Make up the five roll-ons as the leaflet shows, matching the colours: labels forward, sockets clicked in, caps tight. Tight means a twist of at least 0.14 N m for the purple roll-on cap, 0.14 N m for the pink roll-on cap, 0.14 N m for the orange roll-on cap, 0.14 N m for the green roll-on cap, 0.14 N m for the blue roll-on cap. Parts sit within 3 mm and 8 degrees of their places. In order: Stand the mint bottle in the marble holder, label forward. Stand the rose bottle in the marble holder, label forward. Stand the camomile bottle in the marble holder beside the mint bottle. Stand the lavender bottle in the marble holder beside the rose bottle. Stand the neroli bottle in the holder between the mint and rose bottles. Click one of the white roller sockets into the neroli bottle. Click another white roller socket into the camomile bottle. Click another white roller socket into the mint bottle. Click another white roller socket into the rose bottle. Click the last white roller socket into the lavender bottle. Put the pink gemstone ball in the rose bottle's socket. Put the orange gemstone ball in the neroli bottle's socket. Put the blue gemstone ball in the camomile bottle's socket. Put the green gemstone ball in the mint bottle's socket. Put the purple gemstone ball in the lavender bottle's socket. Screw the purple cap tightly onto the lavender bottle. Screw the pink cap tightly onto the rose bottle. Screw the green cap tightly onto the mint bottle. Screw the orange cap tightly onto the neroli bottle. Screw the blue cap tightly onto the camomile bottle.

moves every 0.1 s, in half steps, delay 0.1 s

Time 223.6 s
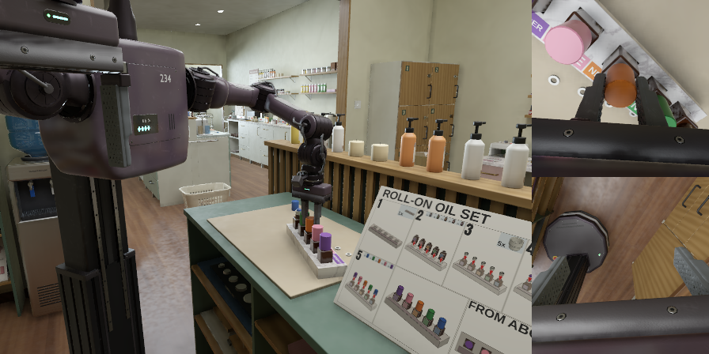C514 R458518316500600500457500410110e386447338 L533598494500600500424500565030e496503552

L498500501500500500509
hold
hold
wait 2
L497498499500494500500
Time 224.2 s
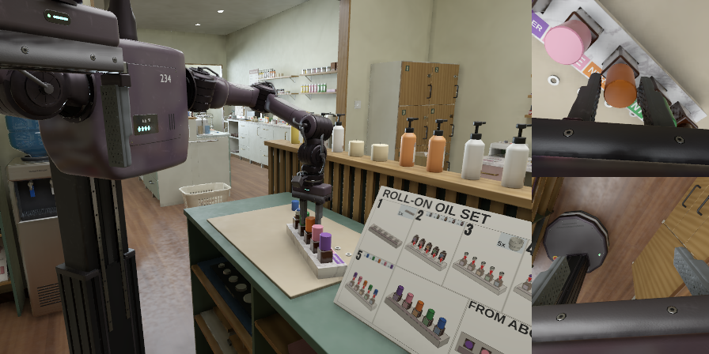C514 R458518316500600500457500410110e386447338 L533598494500600500424500565039e496503552

L497498499500470500500
L498498501500442500500
L498498501500418500500
L496500501500402500500
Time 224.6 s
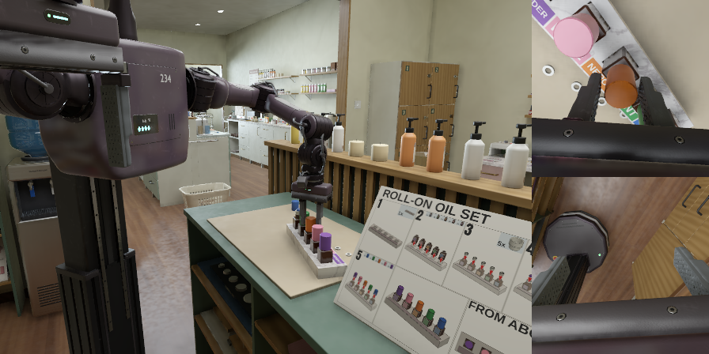C514 R458518316500600500457500410110e386447338 L533598494500600500414500551039e496503552

L498500501500396500500
L498498501500394500500
L498498501500394500500
L498498501502394499500
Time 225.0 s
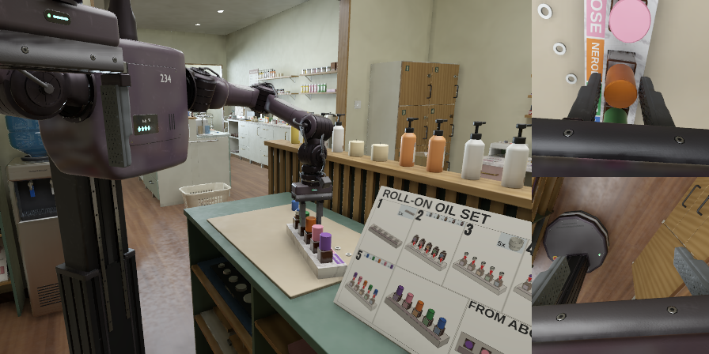C514 R458518316500600500457500410110e386447338 L533598494499600500405499469039e496504552

L498500501502394499500
L498500501499394498500
L498498501499394498500
L498498501500394500500e507498495
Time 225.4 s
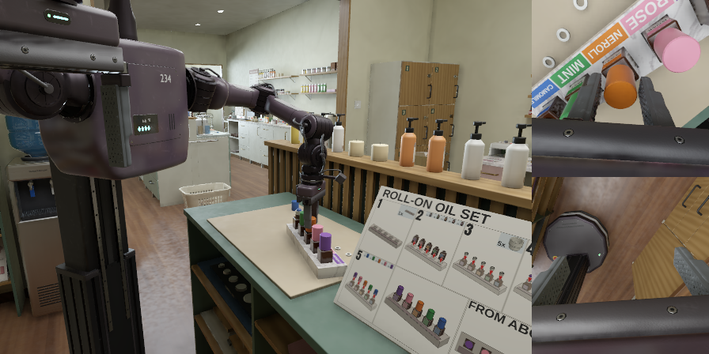C514 R458518316500600500457500410110e386447338 L533598494500600500449500414039e496504552

L498498501500394500500
L500498500500394500500
L498500501500394500500
L496500500500394500500
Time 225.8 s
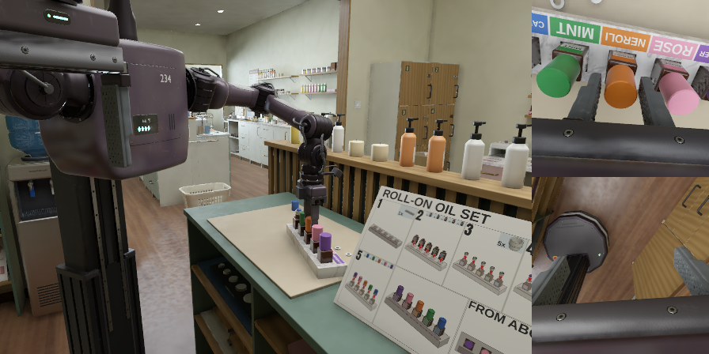C514 R458518316500600500457500410110e386447338 L533598494500600500537500407039e496504552

L497498499500394500500
L498498501500398500500
L498500501500416500500
L496500501500436500483
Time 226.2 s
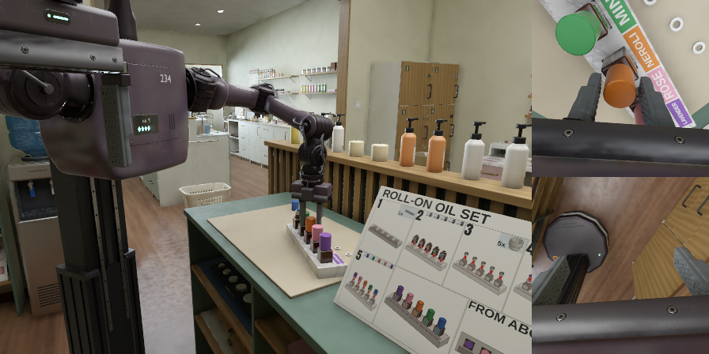C514 R458518316500600500457500410110e386447338 L533598494500600500593500463039e496504552

L498498501500464500500
hold
hold
hold
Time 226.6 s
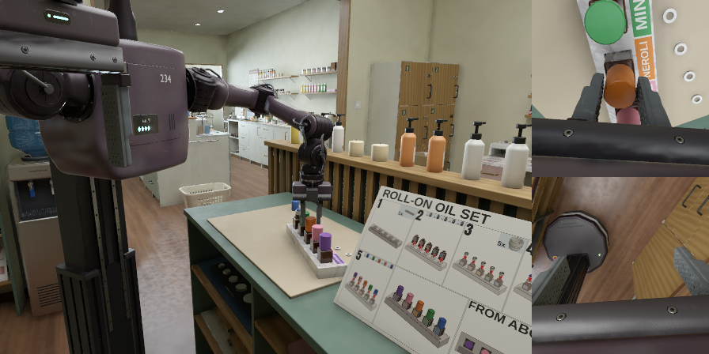C514 R458518316500600500457500410110e386447338 L533598494500600500600500492031e496505552

hold
L498500501500506500500
L498500501500530500500
L498500501500558500500
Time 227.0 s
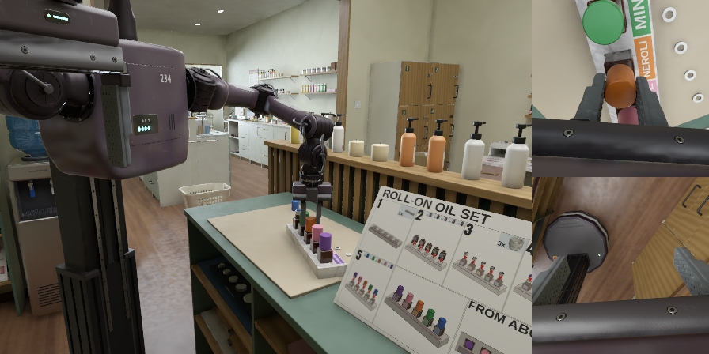C514 R458518316500600500457500410110e386447338 L533598494500600500599500487030e496505552

L498500501500582500500
L498500501500598500500
L498500501499604498500e504494499
L498500501499606498500
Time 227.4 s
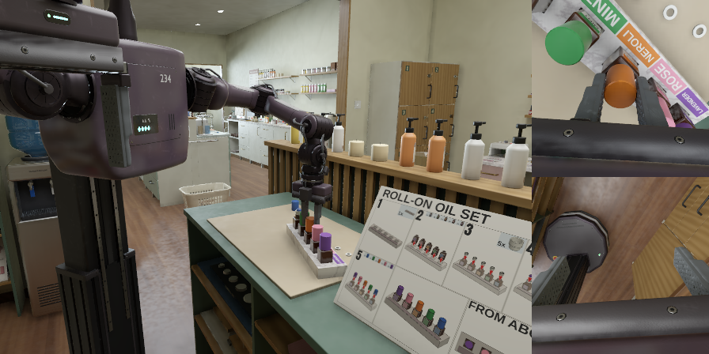C514 R458518316500600500457500410110e386447338 L533598494500600500571500429030e496505552

L498500501500606500500
L498500501500606500500
L498500501500608500500
L498500501500608500500
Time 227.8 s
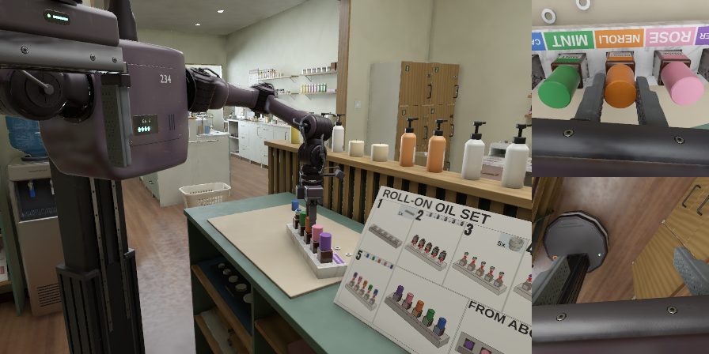C514 R458518316500600500457500410110e386447338 L533598494500600500497500400030e496504552

L498500501500606500500
L498500501500606500500
L498500501500606500500
L498500501500606500500
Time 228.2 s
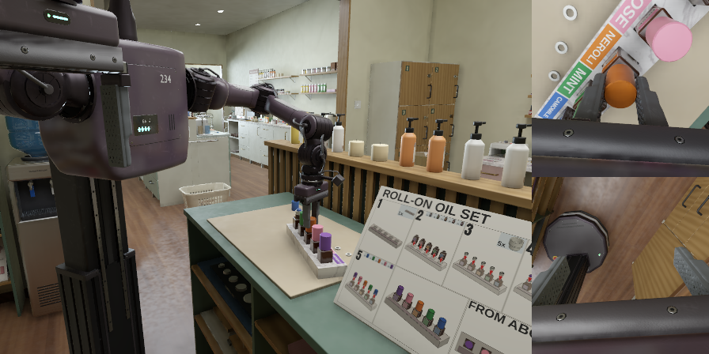C514 R458518316500600500457500410110e386447338 L533598494500600500431500427030e496504552

L498500501500606500500
L498500501500606500500e504496499
L498500501500606500500
L498500501500602500500
